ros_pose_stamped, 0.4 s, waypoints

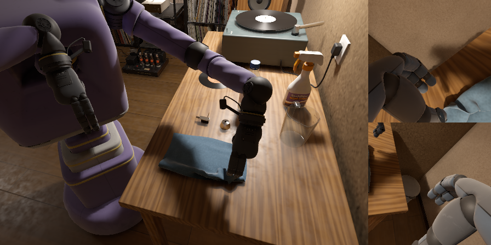R 409 59 220, 0 0 -100, 100 0 0, 83, tips 17 -11 104, 26 92 107, 7 92 107. L 641 354 79, 3 -12 -99, -73 68 -11, 38, tips 17 -14 106, 26 -67 106, 7 -67 106. Camera 883 89 566, -65 33 -69, 48 87 -4
right_pose: {position: {x: 0.4092, y: 0.0594, z: 0.2204}, orientation: {x: 0.707, y: 0.707, z: -0.002, w: 0.000}}
right_gripper: {position: 0.0826}
right_thumb: {thumb_x: 0.0167, thumb_y: -0.0107, thumb_z: 0.1042}
right_index: {index_x: 0.0263, index_y: 0.0917, index_z: 0.1066}
right_middle: {middle_x: 0.0072, middle_y: 0.0917, middle_z: 0.1066}
left_pose: {position: {x: 0.6410, y: 0.3540, z: 0.0790}, orientation: {x: 0.396, y: -0.916, z: 0.062, w: 0.009}}
left_gripper: {position: 0.0377}
left_thumb: {thumb_x: 0.0167, thumb_y: -0.0135, thumb_z: 0.1057}
left_index: {index_x: 0.0263, index_y: -0.0668, index_z: 0.1063}
left_middle: {middle_x: 0.0072, middle_y: -0.0668, middle_z: 0.1063}

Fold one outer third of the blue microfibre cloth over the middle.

right_pose: {position: {x: 0.4090, y: 0.0593, z: 0.2204}, orientation: {x: 0.707, y: 0.707, z: -0.001, w: 0.000}}
left_pose: {position: {x: 0.6396, y: 0.3548, z: 0.0555}, orientation: {x: 0.260, y: -0.966, z: 0.016, w: -0.003}}
left_gripper: {position: 0.0376}
left_thumb: {thumb_x: 0.0167, thumb_y: -0.0134, thumb_z: 0.1055}
left_index: {index_x: 0.0263, index_y: -0.0674, index_z: 0.1065}
left_middle: {middle_x: 0.0072, middle_y: -0.0659, middle_z: 0.1065}
